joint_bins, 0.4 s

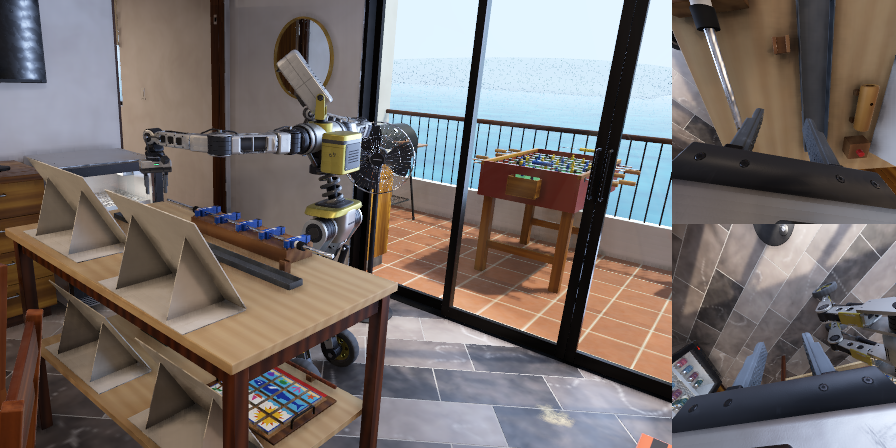R joints 73 85 -58 131 -81 103 151, 300 -329 189, 0 0 -100, -97 25 0, 50. L joints 91 72 -91 68 90 -90 -34, 447 538 129, 0 0 -100, 50 87 0, 55. Torso joints 430. Base. Camera -1094 1914 610, 46 -84 -29, -87 -49 5

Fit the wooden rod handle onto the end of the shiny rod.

128 129 128 129 128 128 127 116 129 129 128 129 128 127 128 129 128 226 135 156
